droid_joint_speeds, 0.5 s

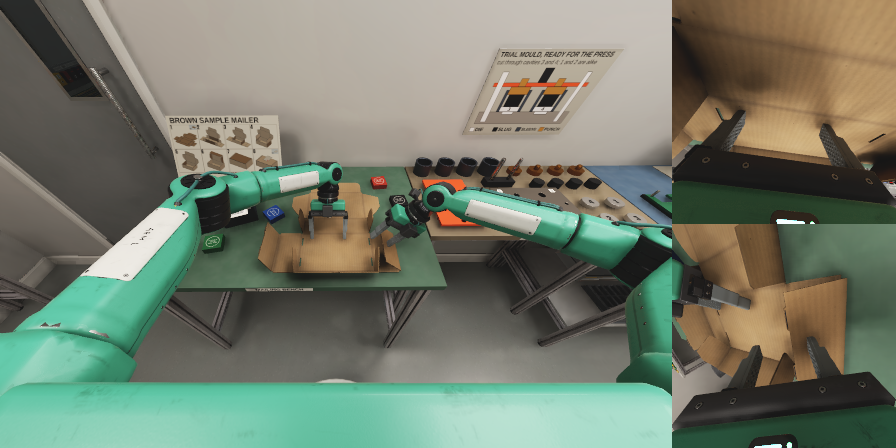R joints 71 50 -87 102 101 -55 42, 564 -145 66, -1 57 -82, 1 -82 -57, 60. L joints 79 6 -102 51 111 -94 44, 618 26 18, -50 1 -87, -1 -100 0, 100. Torso joints 687. Base. Head 0 48. Camera 133 -2 616, 67 0 -74, 0 -100 0

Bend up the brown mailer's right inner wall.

[0.05, -0.01, -0.03, 0.02, -0.09, -0.06, 0.09, 0.45, 0.00, 0.00, 0.00, 0.00, 0.00, 0.00, 0.00, 0.09, 0.000, 0.000, 0.000, 0.000, 0.00, 0.00]
